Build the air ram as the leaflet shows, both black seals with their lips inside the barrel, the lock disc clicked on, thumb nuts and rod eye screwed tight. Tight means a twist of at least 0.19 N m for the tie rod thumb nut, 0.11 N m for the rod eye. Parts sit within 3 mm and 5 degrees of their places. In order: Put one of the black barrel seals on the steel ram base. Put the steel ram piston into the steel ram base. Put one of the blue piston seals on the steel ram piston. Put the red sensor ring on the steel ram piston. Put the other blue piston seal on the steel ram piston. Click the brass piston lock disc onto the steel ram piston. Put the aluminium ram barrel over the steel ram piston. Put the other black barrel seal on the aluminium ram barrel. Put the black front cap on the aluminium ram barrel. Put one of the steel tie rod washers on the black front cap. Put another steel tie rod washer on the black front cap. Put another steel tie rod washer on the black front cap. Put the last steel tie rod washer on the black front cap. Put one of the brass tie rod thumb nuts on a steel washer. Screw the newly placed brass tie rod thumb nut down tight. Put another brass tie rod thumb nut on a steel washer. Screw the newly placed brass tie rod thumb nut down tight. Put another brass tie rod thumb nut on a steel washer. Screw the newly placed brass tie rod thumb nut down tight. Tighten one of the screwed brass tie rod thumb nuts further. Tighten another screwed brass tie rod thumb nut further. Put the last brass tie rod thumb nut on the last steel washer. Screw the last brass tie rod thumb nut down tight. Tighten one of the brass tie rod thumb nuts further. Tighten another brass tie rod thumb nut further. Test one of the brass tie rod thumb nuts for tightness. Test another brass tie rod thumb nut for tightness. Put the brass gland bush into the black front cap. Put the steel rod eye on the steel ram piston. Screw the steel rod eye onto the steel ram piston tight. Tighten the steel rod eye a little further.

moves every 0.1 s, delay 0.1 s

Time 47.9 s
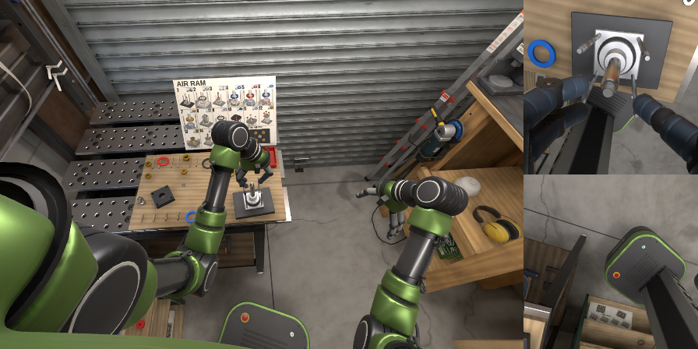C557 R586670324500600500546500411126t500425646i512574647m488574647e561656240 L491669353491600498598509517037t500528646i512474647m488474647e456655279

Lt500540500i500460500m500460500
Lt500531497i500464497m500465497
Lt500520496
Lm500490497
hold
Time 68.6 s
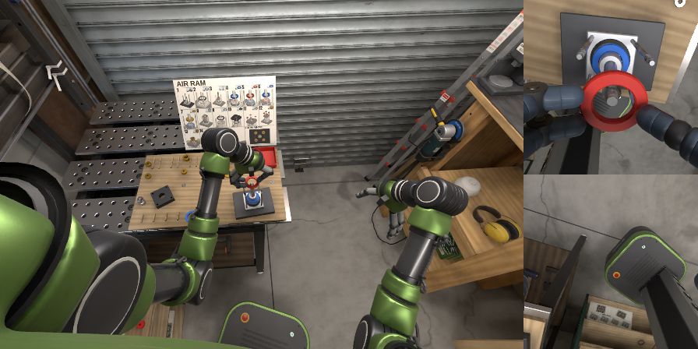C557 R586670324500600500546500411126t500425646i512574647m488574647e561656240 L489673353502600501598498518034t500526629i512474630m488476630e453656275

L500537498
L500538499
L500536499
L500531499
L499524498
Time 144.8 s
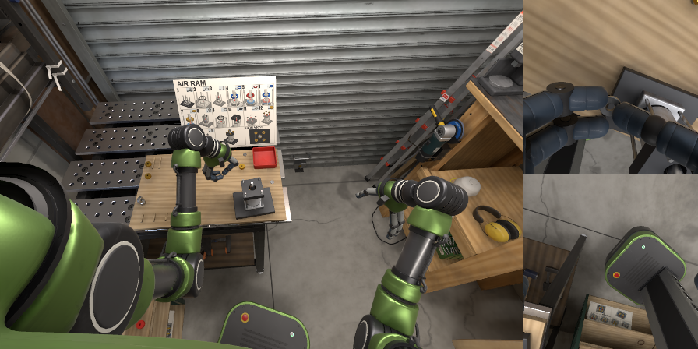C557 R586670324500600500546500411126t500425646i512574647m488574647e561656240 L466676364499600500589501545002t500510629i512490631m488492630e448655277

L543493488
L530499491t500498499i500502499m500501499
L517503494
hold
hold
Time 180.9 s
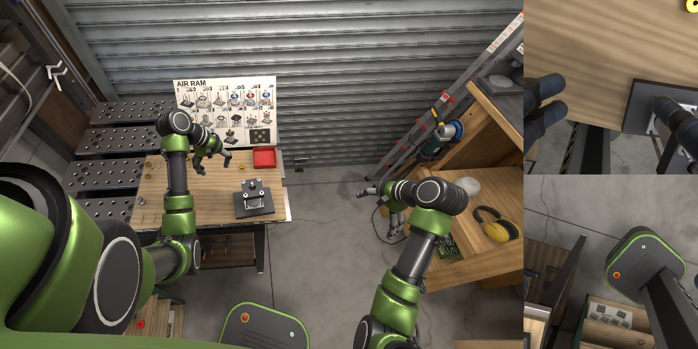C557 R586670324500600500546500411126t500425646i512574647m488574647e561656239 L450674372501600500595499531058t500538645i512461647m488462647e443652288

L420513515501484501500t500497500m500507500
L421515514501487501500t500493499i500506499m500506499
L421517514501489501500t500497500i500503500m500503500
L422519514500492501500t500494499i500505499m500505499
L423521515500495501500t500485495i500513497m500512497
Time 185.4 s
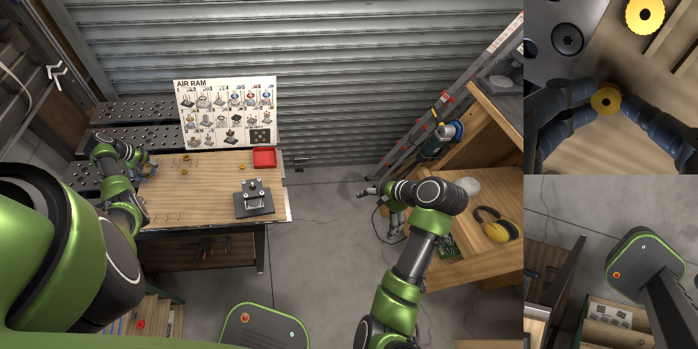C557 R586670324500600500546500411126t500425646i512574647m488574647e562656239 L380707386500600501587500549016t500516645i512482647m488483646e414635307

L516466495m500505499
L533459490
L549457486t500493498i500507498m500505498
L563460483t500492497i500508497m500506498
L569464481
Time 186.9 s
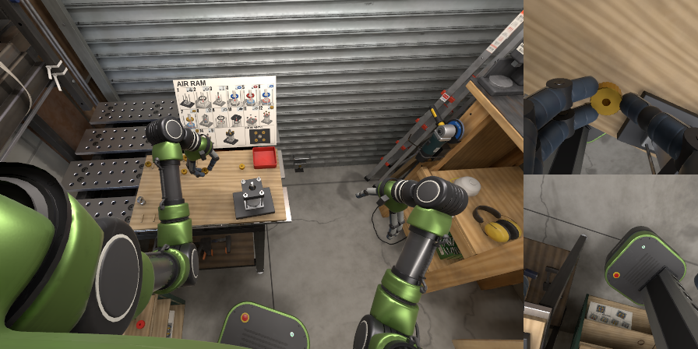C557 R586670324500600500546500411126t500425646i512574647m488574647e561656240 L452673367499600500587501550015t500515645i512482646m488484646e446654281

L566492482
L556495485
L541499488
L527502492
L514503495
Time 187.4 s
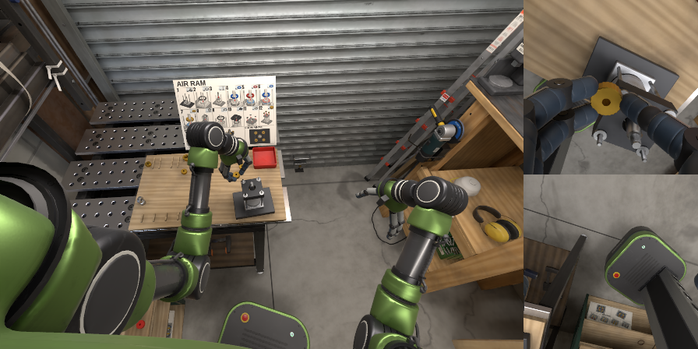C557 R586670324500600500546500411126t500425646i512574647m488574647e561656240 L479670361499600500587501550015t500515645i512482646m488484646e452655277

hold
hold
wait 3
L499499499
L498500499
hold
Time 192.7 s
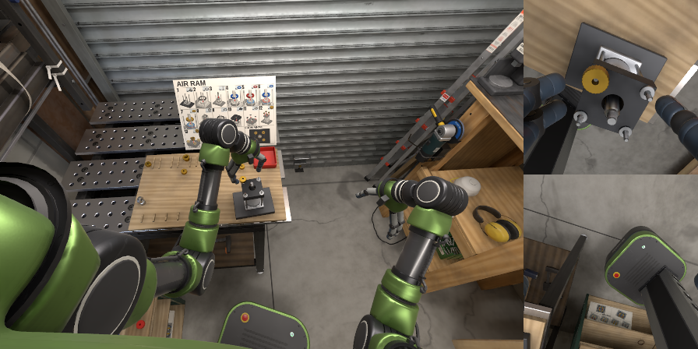C557 R586670324500600500546500411126t500425646i512574647m488574647e561656240 L486668360498600499589502545078t500548646i512453647m488454647e454655280

L507499499501505499500i500488499
L513501500501509499500
L514506501501509499500
L511512501500506499500
L506518500
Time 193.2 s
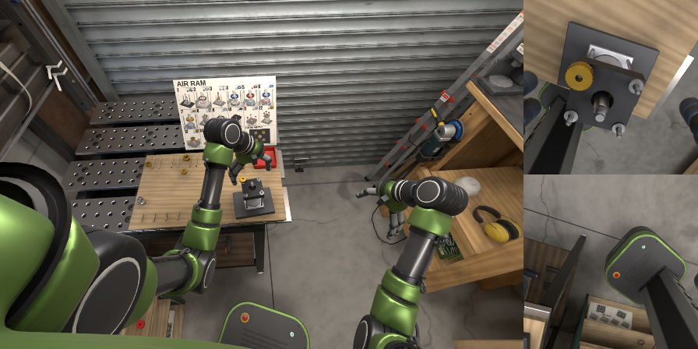C557 R586670324500600500546500411126t500425646i512574647m488574647e561656240 L490669361499600500593501537109t500564646i512437646m488437647e455654281

L504521498
L506516491
L510508486
L514501489
L515499497
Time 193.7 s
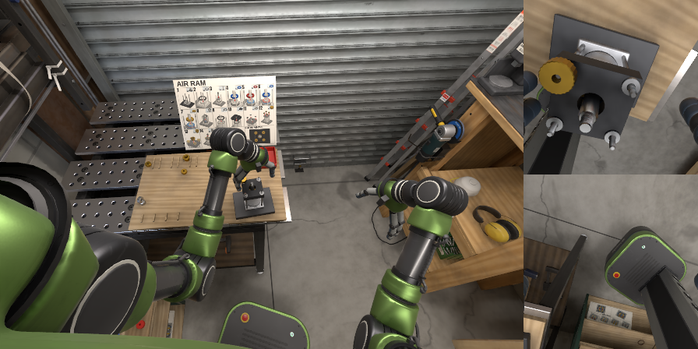C557 R586670324500600500546500411126t500425646i512574647m488574647e561656240 L493675358500600500594500535109t500564646i512437646m488437647e454655277

L509499506
L501500513
L496500516
L494499519
L493499520i500508503
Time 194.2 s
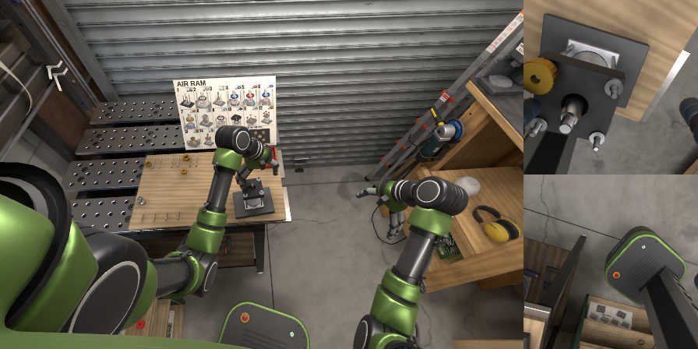C557 R586670324500600500546500411126t500425646i512574647m488574647e561656240 L495676362500600499593501536113t500564646i512430644m488437647e455655280

L493499519i500510503
L495499519i500511503
L496498520i500506501m500506501
L496498519i500499500m500510502
L495498514m500512503
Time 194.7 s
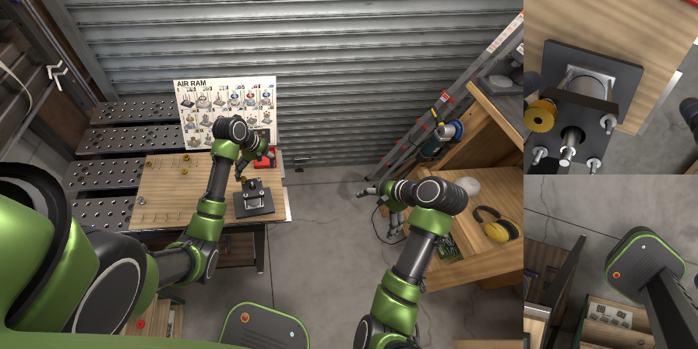C557 R586670324500600500546500411126t500425646i512574647m488574647e562656240 L493676370500600499593500536112t500564646i512440647m488429645e456653286

L490499501i500497499m500511502
L487499487m500504501
L491499474m500498500
L501498467
L510499464
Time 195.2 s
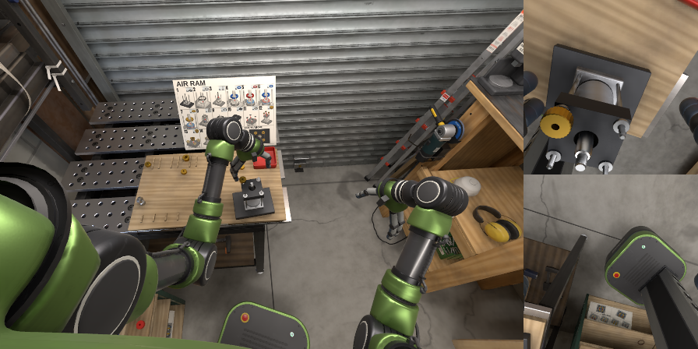C557 R586670323500600500546500411126t500425646i512574647m488574647e561656239 L490675366500600500593500535109t500564646i512437646m488438647e455654282

L516500467
L518500480
L517500494
L509500506
L500499512
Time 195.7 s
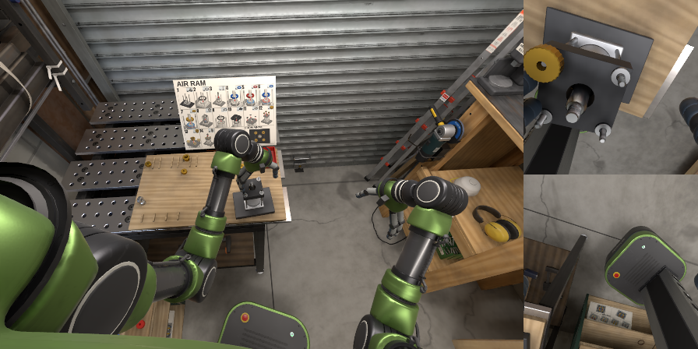C557 R586670324500600500546500411126t500425646i512574647m488574647e561656240 L496675359500600500593500535110t500564646i512436646m488438647e455655278

L495499516
L494498519
L493499520i500508503
L493499519i500510503
L495499519i500511503
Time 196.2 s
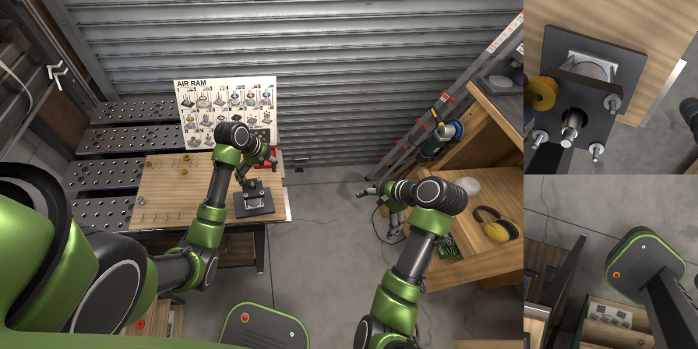C557 R586670324500600500546500411126t500425646i512574647m488574647e562656240 L495676365500600499593501536113t500564646i512433646m488434646e456654282

L497498521i500505501
L497498519i500499500m500509502
L495499513i500497499m500512502
L490499500m500511502
L486499487m500504501
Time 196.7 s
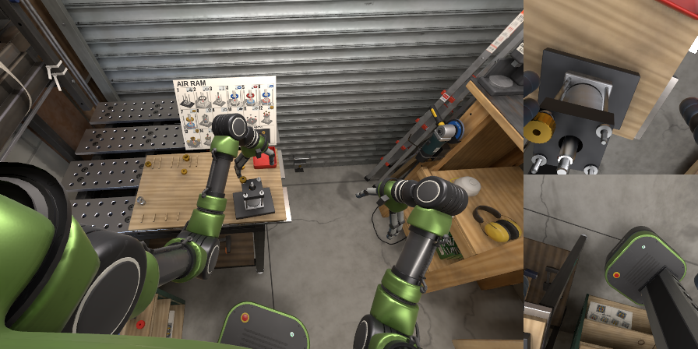C557 R586670324500600500546500411126t500425646i512574647m488574647e561656239 L492675372500600499593500535108t500564646i512438647m488438646e456652288

L491499475m500498500
L499499469
L504499476
L503500487
Lm500499500
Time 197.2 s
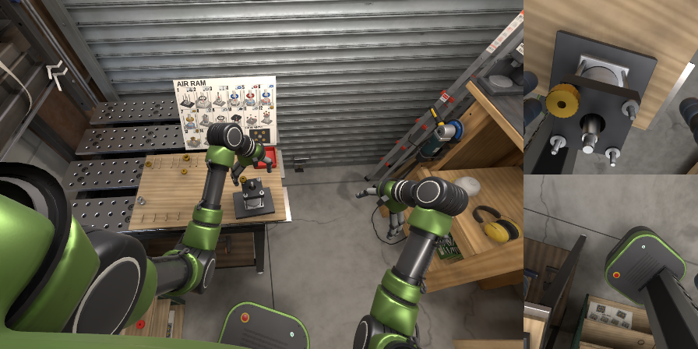C557 R586670324500600500546500411126t500425646i512574647m488574647e561656240 L491675363500600500594500535109t500564646i512437647m488438647e455654281

hold
hold
hold
L506499488
L512499479
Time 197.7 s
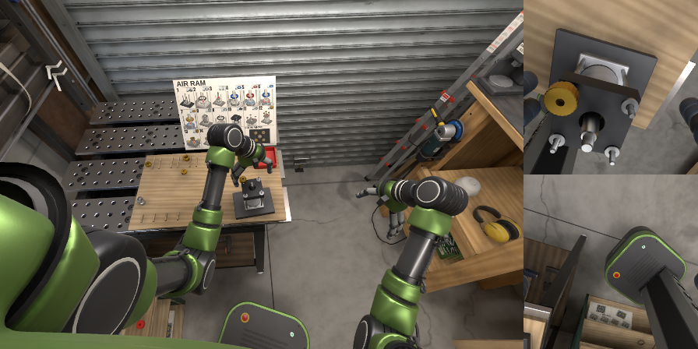C557 R586670324500600500546500411126t500425646i512574647m488574647e561656239 L491675363500600500593500535109t500564646i512437647m488437647e454654280

L517499482
L517499493
L510499505
L501500513
L496499517
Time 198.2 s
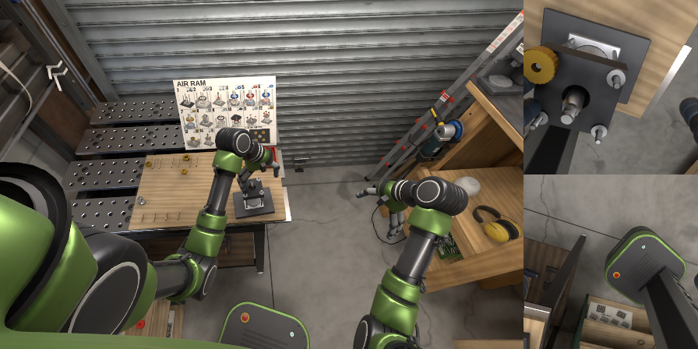C557 R586670324500600500546500411126t500425646i512574647m488574647e561656240 L496676359500600499593501536111t500564646i512435646m488437647e455655278

L494499520i500505501
L493499520i500509502
L493499519i500511503
L495498519i500510503
L497498520i500504502m500507502
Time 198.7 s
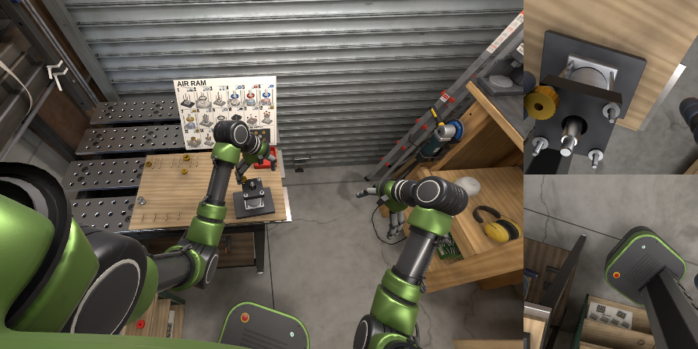C557 R586670324500600500546500411126t500425646i512574647m488574647e562656240 L494676368500600499593501536112t500564646i512439647m488429645e456653285

L497498519i500499500m500510503
L495499513i500497499m500512503
L490499501m500511502
L486499487m500503500
L491499474m500498500
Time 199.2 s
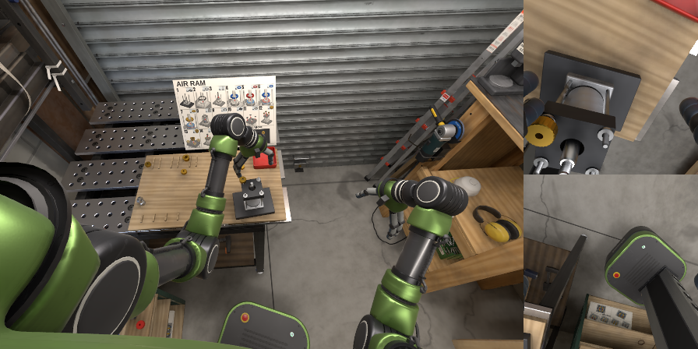C557 R586670323500600500546500411126t500425646i512574647m488574647e561656239 L490676371500600499593500536107t500564646i512437647m488441647e455652286

L500498467
L510499465m500497500
L516499468
L518500480
L517500493
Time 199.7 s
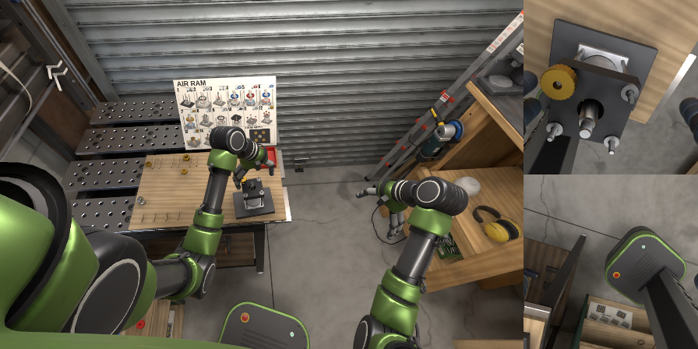C557 R586670324500600500546500411126t500425646i512574647m488574647e561656240 L493675359500600500594500535109t500564646i512437647m488437647e454655278

L509500505
L500500512
L495499516
L494498519i500505501m500500499
L494499520i500509502
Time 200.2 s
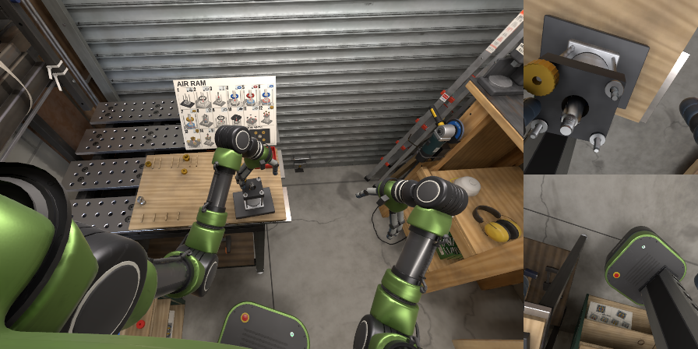C557 R586670324500600500546500411126t500425646i512574647m488574647e562656240 L495676363500600499593500536113t500564646i512430645m488437647e456654281

L494499519i500510503
L495499520i500510503
L496498521i500505501m500507502
L496498519i500499500m500510503
L495499513i500497499m500512503
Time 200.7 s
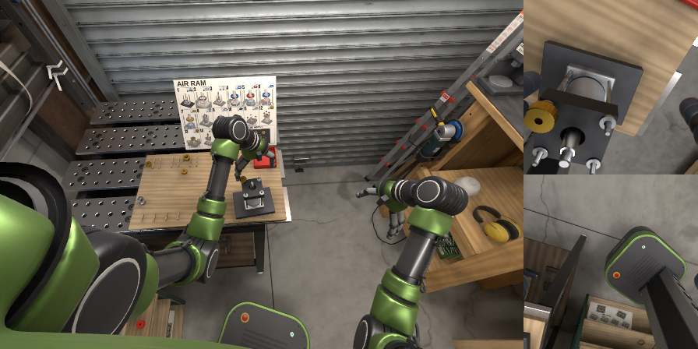C557 R586670324500600500546500411126t500425646i512574647m488574647e562656240 L493676371500600499593500536110t500564646i512440647m488432645e457652287

L490499500m500510503
L487499487m500502501
L491499474m500498500
L501498468m500497499
L510499465
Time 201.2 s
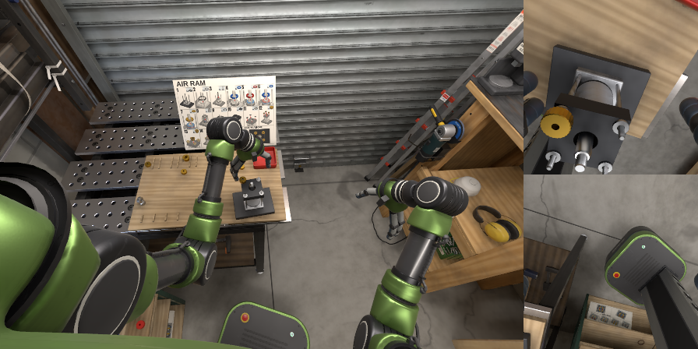C557 R586670323500600500546500411126t500425646i512574647m488574647e561656239 L489675367500600500593500536108t500564646i512437647m488439647e455653285

L516500468
L518500480m500499500
L517500493
L509499505
L500499512
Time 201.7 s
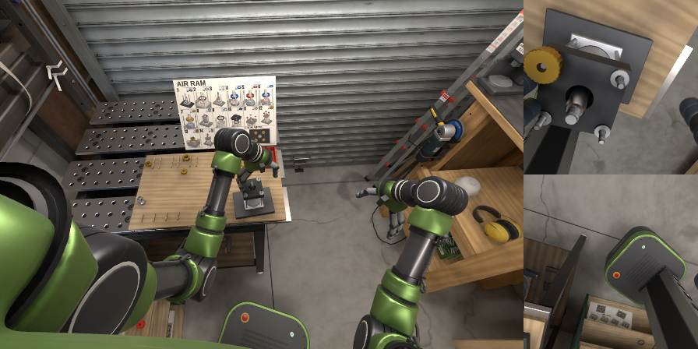C557 R586670324500600500546500411126t500425646i512574647m488574647e561656240 L496675359500600500594500535110t500564646i512436646m488437647e455655277

L495499516
L494499519i500506502
L494499520
L494499519i500511503
L495499520i500511502
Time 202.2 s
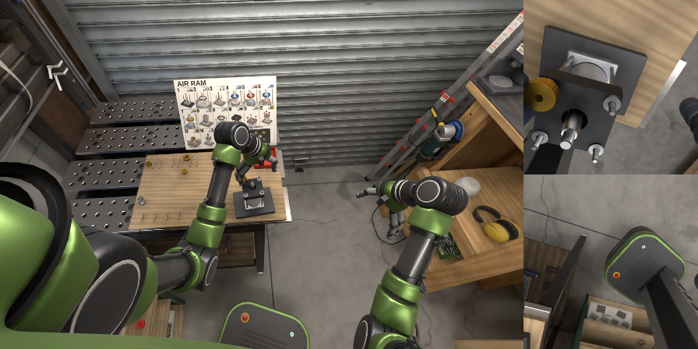C557 R586670324500600500546500411126t500425646i512574647m488574647e562656240 L494676366500600499593501536113t500564646i512436646m488431645e456653283

L496498521i500505501m500507502
L496498519i500499500m500510503
L495499513i500497500m500512503
L490499500m500510502
L487499487i500498499m500503500
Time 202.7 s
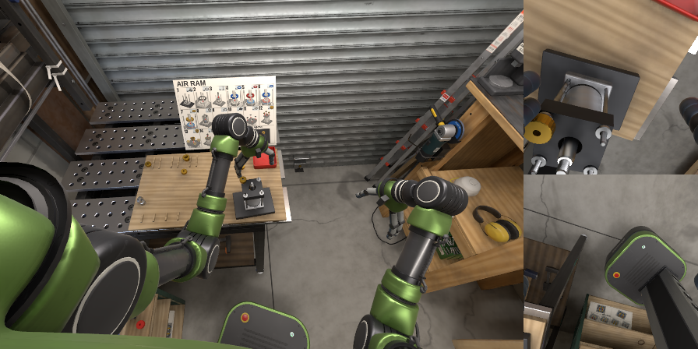C557 R586670324500600500546500411126t500425646i512574647m488574647e561656239 L492676372500600499593500535108t500564646i512439647m488438647e456652288

L491499474m500498499
L499498469
L503499476
Lm500498500
Lm500499500
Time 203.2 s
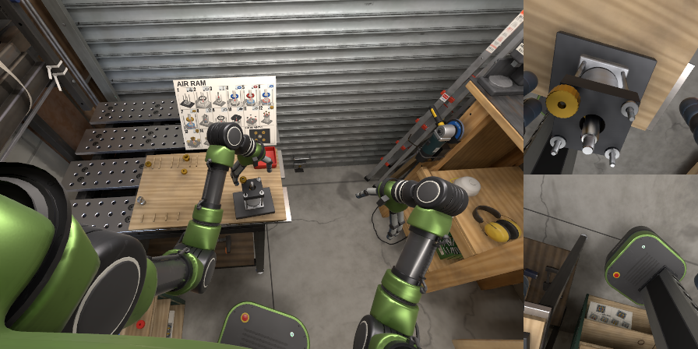C557 R586670324500600500546500411126t500425646i512574647m488574647e561656240 L490675364500600500594500535109t500564646i512437646m488438647e455654281

hold
L500500499
hold
hold
hold
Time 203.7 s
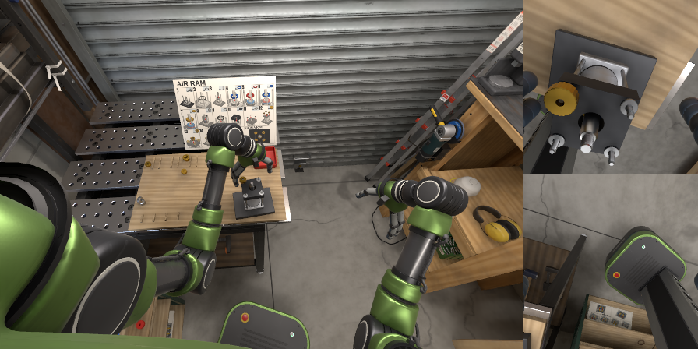C557 R586670324500600500546500411126t500425646i512574647m488574647e561656239 L491675363500600500594500535109t500564646i512437646m488437647e454654280

hold
hold
L506499487
L512499478
L517499480
